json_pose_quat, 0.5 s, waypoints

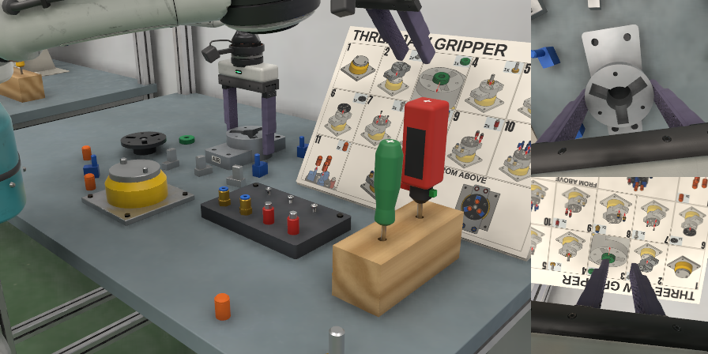R 707 -171 250, 66 17 -73, -25 97 0, 35. L 608 185 26, 0 0 -100, -25 97 0, 96. Base. Camera 52 -853 414, 46 81 -37, 86 -50 -3
{"right": {"position": [0.707, -0.171, 0.250], "rotation": [0.362, -0.119, 0.923, 0.046], "gripper": 0.035}, "left": {"position": [0.608, 0.185, 0.026], "rotation": [0.000, 0.128, -0.992, -0.001], "gripper": 0.096}, "base": [0.000, 0.000, 0.000]}

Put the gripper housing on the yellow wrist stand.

{"right": {"rotation": [0.362, -0.118, 0.923, 0.047]}, "left": {"position": [0.607, 0.184, 0.064], "gripper": 0.086}}
